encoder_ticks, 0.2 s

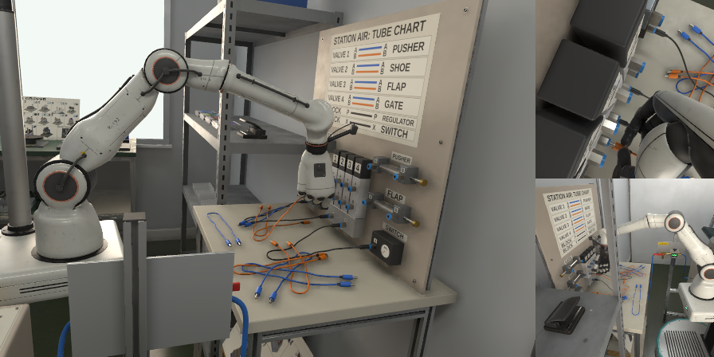R joints 13 34 74 -6 75 72, 772 -49 980, 37 70 -61, -15 -61 -78, 0, tips 24 52 155, 27 77 157, 9 64 88, -14 61 79, -31 59 72. Torso joints 469. Base. Camera 74 -988 1311, 46 85 -24, 88 -46 8
2193,2431,2890,1980,2903,2866,0,24,52,155,27,77,157,9,64,88,-14,61,79,-31,59,72,469,0,0,2048

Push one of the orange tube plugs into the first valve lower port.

2193,2434,2883,1979,2907,2866,0,26,64,149,29,65,150,9,64,89,-14,62,79,-31,59,73,469,0,0,2048
